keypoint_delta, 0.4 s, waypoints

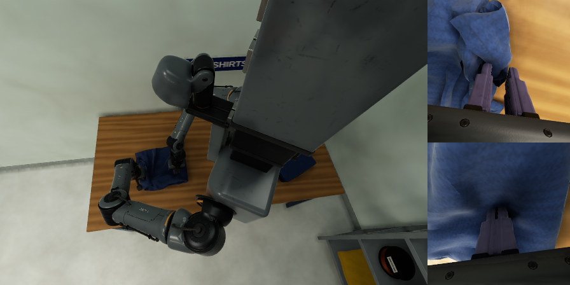R -147 1249 404, -15 98 -14, 95 18 24, 2. L -348 1215 348, -3 99 10, -97 0 -25, 21. Base. Camera 1271, 7 89 44, 100 -8 0

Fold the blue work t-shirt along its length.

R501503501498500497506502499 L501500500506501501493501497 B500500500
